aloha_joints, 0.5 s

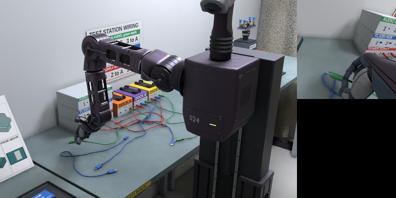R joints -12 103 -76 111 6 -53 -140, 113 -591 907, 38 -25 -89, -56 -83 -1, 0, tips 14 30 91, 16 44 92, 5 37 54, -8 36 48, -18 35 44. Torso joints 773. Base. Camera 994 491 1642, -73 -58 -37, -63 78 1
[-0.212, 1.799, -1.330, 1.943, 0.105, -0.929, -2.444, 0.00, 0.014, 0.030, 0.091, 0.016, 0.044, 0.092, 0.005, 0.037, 0.054, -0.008, 0.036, 0.048, -0.018, 0.035, 0.044, 0.773, 0.000, 0.000, 0.000]

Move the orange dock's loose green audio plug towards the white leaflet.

[-0.203, 1.707, -1.342, 1.468, -0.200, -0.545, -2.407, 0.00, 0.016, 0.041, 0.085, 0.018, 0.034, 0.085, 0.005, 0.037, 0.054, -0.008, 0.036, 0.047, -0.018, 0.035, 0.043, 0.773, 0.000, 0.000, 0.000]
